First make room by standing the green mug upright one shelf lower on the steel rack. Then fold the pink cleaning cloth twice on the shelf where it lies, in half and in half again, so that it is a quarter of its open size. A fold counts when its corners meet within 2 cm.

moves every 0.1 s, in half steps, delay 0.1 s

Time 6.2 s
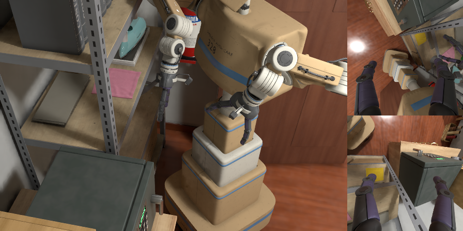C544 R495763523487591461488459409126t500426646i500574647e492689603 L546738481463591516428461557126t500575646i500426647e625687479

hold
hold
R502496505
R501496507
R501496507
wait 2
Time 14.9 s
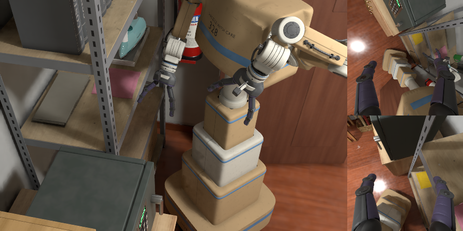C544 R487780548469579447414501552126t500425646i500574647e507772636 L546715481463591516428461557126t500575646i500426647e622670476

R503458504e499458497 L501458503e500460500
R503456504e497458496 L502456505e500460500
R501458503e497458496 L502456505e498462499
R501460503e499458497 L500458504e498462499
R501464503e498460499 L500464504e499464497
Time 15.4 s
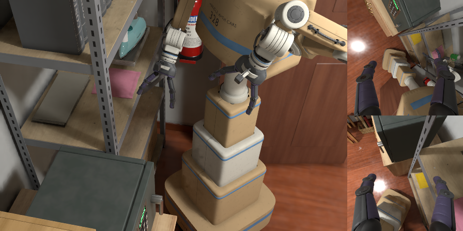C544 R487769548469579447414501552126t500425646i500574647e506760637 L546704481463591516428461557126t500575646i500426647e622659476

R500470504e498462504 L500470504e502468496
R500478504e499472502 L501478503e501476498
R501486503 L501486503
R501494503
hold
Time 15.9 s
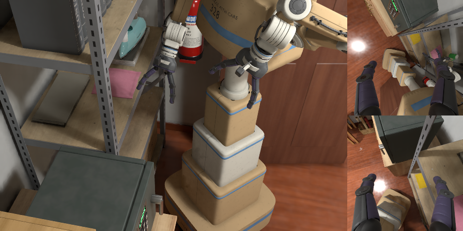C544 R487764548469579447414501552126t500425646i500574647e505752638 L546699481463591516428461557126t500575646i500426647e622651476

hold
R500498504t500501500i500499500 L502496505
R492504512500502500500t500505500i500495500
R483512521500504500500
R476520531497508501500t500505500i500496500
R467528540496510503500t500504500i500496500
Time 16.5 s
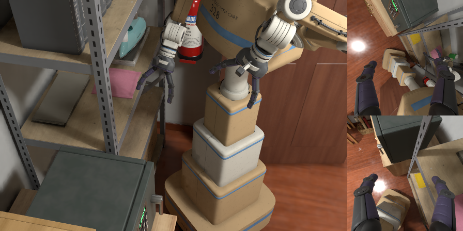C544 R485766550468579448415501553123t500430646i500569647e506753639 L546698481463591516428461557126t500575646i500426647e622652476

R458534551496512503500i500496500
R449540560497516501500t500503500
R444542564499518502500t500507502i500488502
R446538565498518504500t500501500i500499500
R445532569498520504500t500510502i500483502
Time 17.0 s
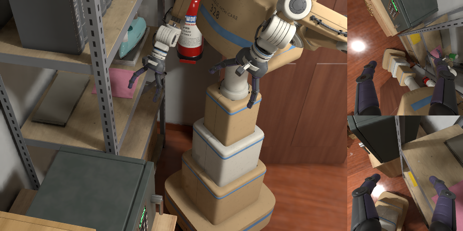C544 R473776563460577451423501564110t500436647i500562647e506755655 L546698481463591516428461557126t500575646i500426647e623652476

R444528571498522504500t500497499i500505499
R443520572499522502500
R440512578499524502500t500494498i500510498
R446504576499526502500
R443500577502528501500
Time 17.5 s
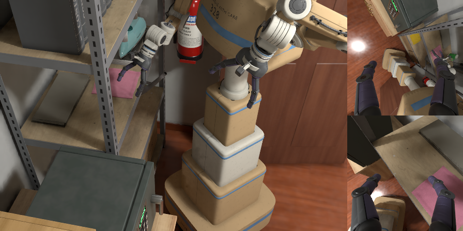C544 R457783583450576459437501578111t500436646i500563647e510755668 L546698481463591516428461557126t500575646i500426647e623652476

R441500576502528501500e491488527
R442500574502530501500
R443500577502532501500
R445500573502530501500
R446500576500530500500
